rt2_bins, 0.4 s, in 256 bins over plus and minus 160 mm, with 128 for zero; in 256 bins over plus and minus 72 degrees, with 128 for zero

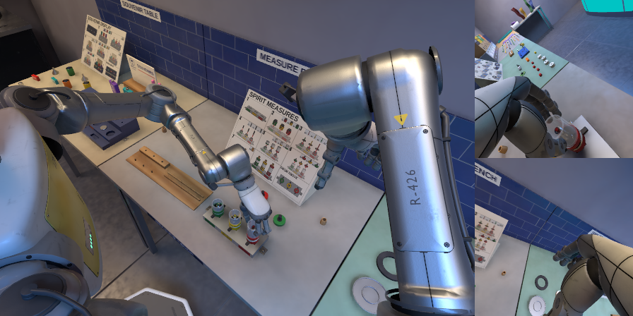R 600 -207 500, 0 0 -100, 100 0 0, 104, tips 9 -10 133, 25 112 135, 7 113 135, -11 113 131. L 524 -43 114, 2 0 -100, -17 98 0, 33, tips 15 -26 134, 26 -74 135, 7 -75 135, -11 -47 60. Base. Camera 250 -416 892, 35 60 -72, 87 -49 1

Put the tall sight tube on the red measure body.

0 128 128 128 128 128 128 0 128 128 128 128 128 128 128 128 128 128 128 128 129 129 128 128 128 53 211 128 128 128 128 128 128 128 128 128 128 128 128 128 128 128
